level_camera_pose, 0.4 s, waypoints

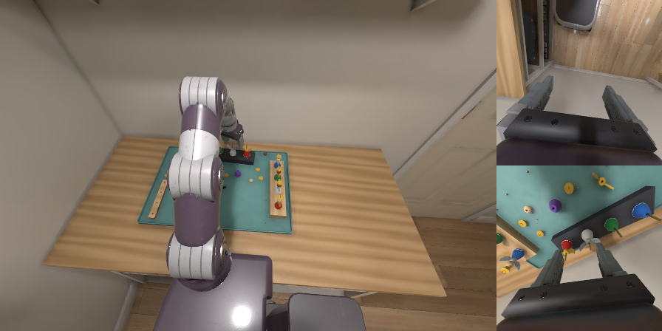R -63 645 626, 9 98 19, -90 0 44, 62. L -468 517 -132, 0 100 0, -7 0 -100, 94. Base. Head -86 52. Camera 1592, 0 79 61, 100 0 0
R484661407509598519410500544062 L383629217500600500493500400094 B500500500 E500500

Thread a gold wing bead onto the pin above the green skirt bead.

R475663402513598516425500566067 E501500
